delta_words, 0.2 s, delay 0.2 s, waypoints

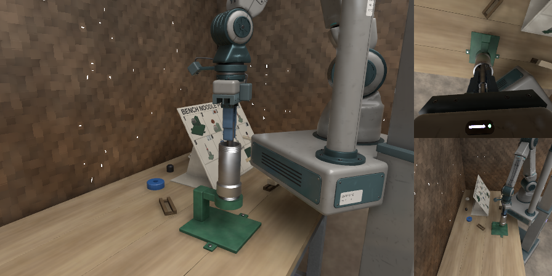R 51 142 619, 0 100 1, 33 -1 94, 15. Base. Camera 390, 0 24 97, 100 0 0

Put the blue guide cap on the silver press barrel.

R up 2 cw 1 open 22 B500500500
